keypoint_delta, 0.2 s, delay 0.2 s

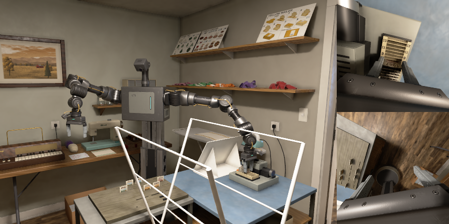R -588 357 1505, 0 100 0, -95 0 30, 110. L 536 603 1539, 0 100 -1, -83 0 -56, 49. Base. Camera 1502, 0 14 99, 100 0 0

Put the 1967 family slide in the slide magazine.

R500500500 L500500500488500492513501508 B500500500
